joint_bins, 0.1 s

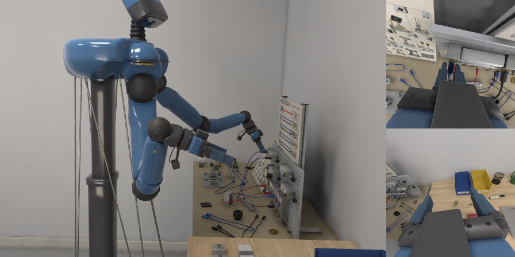R joints 72 9 139 70 -103 -33, 377 -468 498, 92 13 -37, 14 -99 0, 94. L joints 37 46 55 18 -75 -37, 679 579 288, 51 0 -86, 1 -100 0, 19. Torso joints 820. Base. Camera 282 -1645 785, -1 99 -17, 100 1 3

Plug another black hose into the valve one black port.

128 128 128 128 128 128 255 128 127 137 128 121 130 51 128 128 128 128
